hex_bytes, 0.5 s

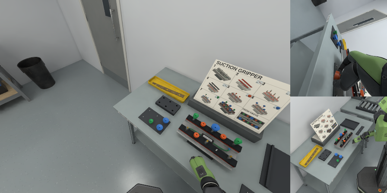R 275 686 154, 46 80 39, -45 -17 88, 11, tips 15 29 124, 15 64 125, 7 45 62, -10 43 56. Base. Camera 1598, 0 74 67, 100 0 0

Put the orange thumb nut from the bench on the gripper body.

8027E57F58DAAACB1BFFF800800800800800800800800800800800800800800800
